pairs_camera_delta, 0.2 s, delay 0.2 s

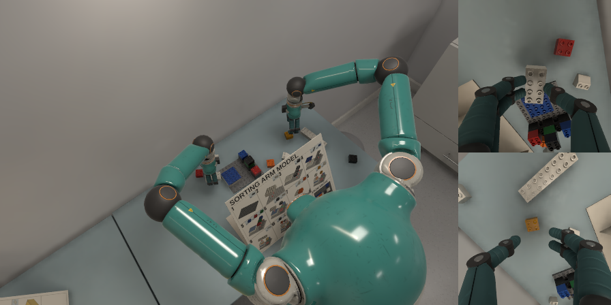R 267 -120 1246, 9 50 86, 12 85 -51, 45, tips 0 -32 146, 12 31 147, -12 31 146. L -67 95 1177, 9 51 86, -13 -85 52, 25, tips 0 22 145, 12 -20 146, -12 -21 146. Base. Camera 1932, -9 -51 -86

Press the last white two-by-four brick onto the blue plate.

R: position x=+0 y=+0 z=+0 grip=-1 thumb thumb_x=+0 thumb_y=+0 thumb_z=+0 index index_x=+0 index_y=+0 index_z=+0 middle middle_x=+0 middle_y=+0 middle_z=+0 | L: position x=+45 y=-12 z=+5 rotation rx=-1.2 ry=-8.1 rz=-14.3 grip=-15 thumb thumb_x=+0 thumb_y=-25 thumb_z=-11 index index_x=+0 index_y=+20 index_z=-7 middle middle_x=+0 middle_y=+20 middle_z=-7 | base forward=+0 left=+0 turn_left=+0.0
